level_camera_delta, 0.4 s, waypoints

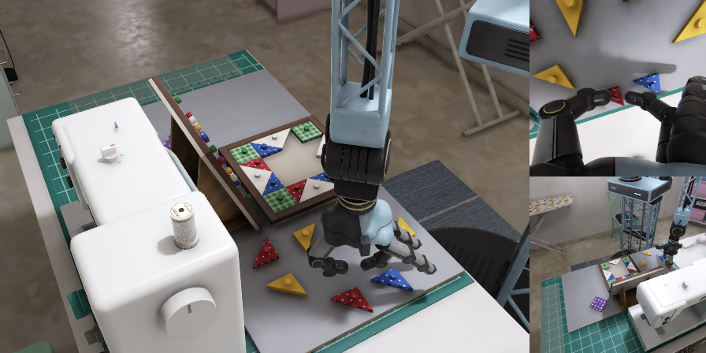R 147 794 591, 8 100 2, 99 -8 11, 21, tips 0 -23 158, 30 118 163, 0 21 160, -30 124 157. Camera 863, -1 69 72, 100 2 0

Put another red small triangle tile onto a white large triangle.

R501519469499495500501t500500500i500503497m500500500r500500500
